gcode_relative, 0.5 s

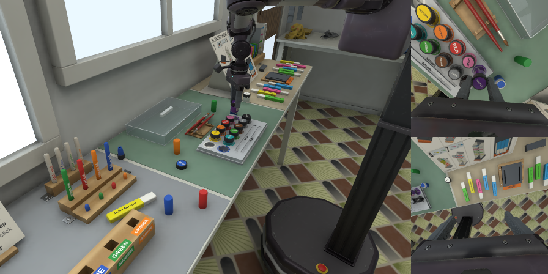R 406 -179 358, 0 0 -100, 11 -99 0, 110. L 411 228 87, 0 0 -100, 85 -52 0, 34. Base. Camera -118 1073 529, 53 -67 -52, -77 -64 4

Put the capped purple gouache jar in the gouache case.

T1 G91 G1 X0.3 Y0.1 Z-0.1
T2 G91 G1 X-0.2 Y-0.9 Z-45.2 A0.0 B0.3 C-0.4 S48.7
